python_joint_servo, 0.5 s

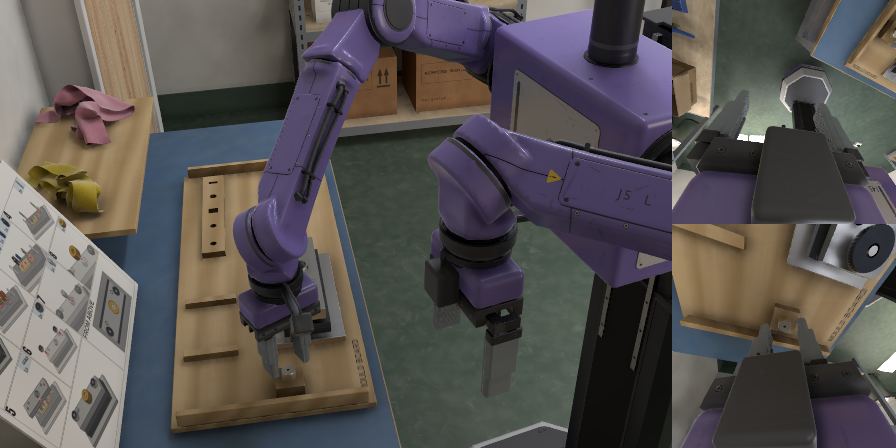R joints 123 -14 30 74 -6 -62 135, 531 20 65, -1 0 -100, -97 -24 1, 38. L joints 154 66 46 120 -24 -116 84, 401 286 269, 0 0 -100, 0 -100 0, 94. Torso joints 730. Base. Camera 707 806 837, -26 -78 -57, -94 35 -5
right.servo_j([2.151, -0.243, 0.527, 1.288, -0.102, -1.076, 2.357])
right.gripper.move(0.038)
left.servo_j([2.691, 1.159, 0.807, 2.091, -0.421, -2.021, 1.460])
left.gripper.move(0.094)
torso.move(0.730)
base.move(0.000, 0.000, 0.000)

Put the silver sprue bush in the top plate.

right.servo_j([2.140, -0.254, 0.522, 1.283, -0.107, -1.061, 2.358])
